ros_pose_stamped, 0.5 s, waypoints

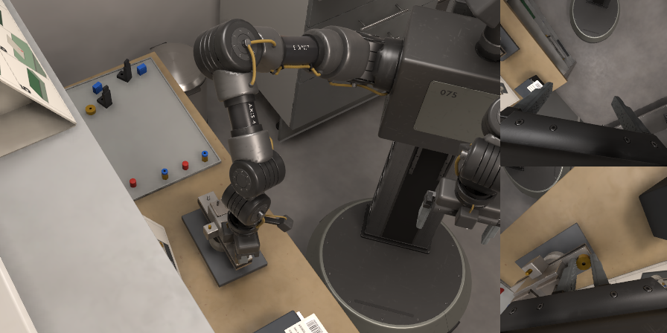R 481 -409 92, 0 0 -100, 90 43 0, 25. L 457 -19 342, 0 0 -100, 0 100 0, 110. Base. Camera 1225 -267 1502, -56 -11 -82, -25 97 5
right_pose: {position: {x: 0.4812, y: -0.4086, z: 0.0923}, orientation: {x: -0.535, y: -0.845, z: 0.000, w: 0.000}}
right_gripper: {position: 0.0247}
left_pose: {position: {x: 0.4567, y: -0.0194, z: 0.3423}, orientation: {x: 0.000, y: -1.000, z: 0.000, w: 0.000}}
left_gripper: {position: 0.1100}
base: {forward: 0.0000, left: 0.0000, turn_left: 0.000}

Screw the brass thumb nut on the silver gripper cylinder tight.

right_pose: {position: {x: 0.4825, y: -0.4082, z: 0.0920}, orientation: {x: -0.884, y: -0.467, z: 0.001, w: 0.001}}
right_gripper: {position: 0.0123}
left_pose: {position: {x: 0.4571, y: -0.0195, z: 0.3422}, orientation: {x: 0.000, y: -1.000, z: 0.000, w: 0.000}}
base: {forward: 0.0000, left: 0.0000, turn_left: 0.001}
